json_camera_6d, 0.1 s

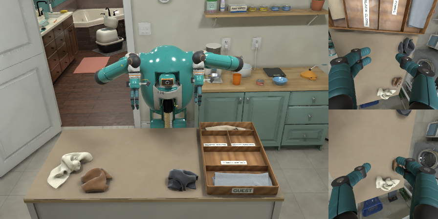R -152 -22 1620, 3 99 16, -2 16 -99, 53, tips 0 -36 145, 12 34 147, -12 34 147. L 188 -45 1641, 2 97 24, -1 24 -97, 53, tips 0 35 146, 12 -34 146, -12 -34 146. Base. Camera 1878, -3 -87 -48
{"right": {"position": [-0.152, -0.022, 1.620], "rotation": [0.999, -0.029, -0.021, -0.016, 0.160, -0.987], "gripper": 0.053, "thumb": [0.000, -0.036, 0.145], "index": [0.012, 0.034, 0.147], "middle": [-0.012, 0.034, 0.147]}, "left": {"position": [0.188, -0.045, 1.641], "rotation": [1.000, -0.021, -0.011, -0.006, 0.241, -0.971], "gripper": 0.053, "thumb": [0.000, 0.035, 0.146], "index": [0.012, -0.034, 0.146], "middle": [-0.012, -0.034, 0.146]}, "base": [0.000, 0.000, 0.000]}

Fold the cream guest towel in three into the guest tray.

{"right": {"position": [-0.152, -0.022, 1.620], "rotation": [0.999, -0.030, -0.022, -0.016, 0.160, -0.987], "gripper": 0.053, "thumb": [0.000, -0.036, 0.146], "index": [0.012, 0.034, 0.147], "middle": [-0.012, 0.034, 0.147]}, "left": {"position": [0.187, -0.045, 1.641], "rotation": [1.000, -0.022, -0.012, -0.006, 0.241, -0.971], "gripper": 0.053, "thumb": [0.000, 0.036, 0.146], "index": [0.012, -0.034, 0.146], "middle": [-0.012, -0.034, 0.147]}, "base": [-0.001, -0.018, 0.000]}
